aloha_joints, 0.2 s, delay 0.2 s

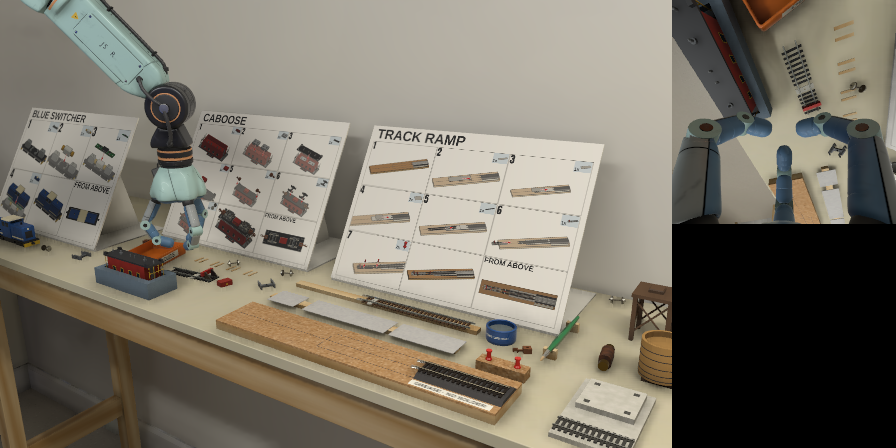R joints 47 38 97 6 42 -6, 358 -383 76, 0 1 -100, 71 -71 -1, 30, tips 0 -23 132, 20 11 132, -19 12 132. Torso joints 315. Base. Camera -335 -1304 451, 74 61 -29, 63 -78 -2
[0.815, 0.661, 1.697, 0.102, 0.737, -0.101, 0.21, 0.000, -0.023, 0.132, 0.020, 0.011, 0.132, -0.019, 0.012, 0.132, 0.315, 0.000, 0.000, 0.000]

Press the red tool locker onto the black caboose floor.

[0.821, 0.839, 1.436, 0.091, 0.813, -0.465, 0.21, 0.000, -0.023, 0.133, 0.020, 0.012, 0.133, -0.020, 0.012, 0.132, 0.315, 0.000, 0.000, 0.000]
